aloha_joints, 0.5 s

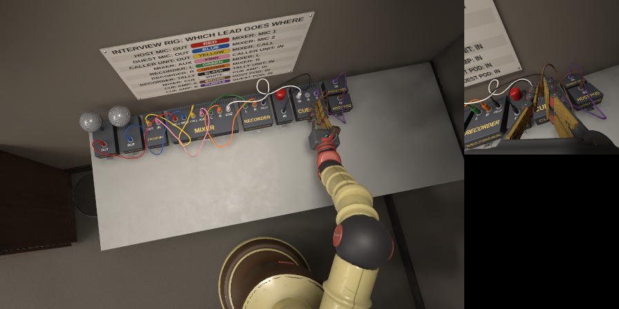R joints 9 18 44 93 -23 -48 -160, 780 -39 154, 93 14 -34, 8 -98 -17, 10. Torso joints 199. Base. Camera 327 219 1294, 21 3 -98, 11 -99 -1
[0.158, 0.313, 0.775, 1.630, -0.394, -0.832, -2.790, 0.08, 0.199, 0.000, 0.000, 0.000]

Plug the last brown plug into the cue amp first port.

[0.204, 0.578, 0.800, 1.349, -0.547, -1.121, -2.917, 0.00, 0.199, 0.000, 0.000, 0.000]
